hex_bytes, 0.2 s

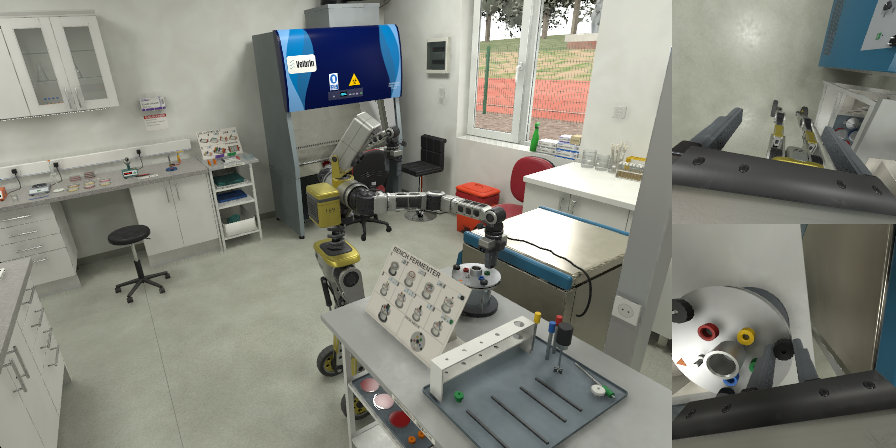R 565 837 1475, 0 100 0, 86 0 51, 26. L 265 631 2182, 0 100 0, 40 0 -92, 110. Base. Camera 1004, -3 39 92, 100 7 0

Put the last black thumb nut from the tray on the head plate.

80B7F881C800800800FF5800800800800800800000800800800
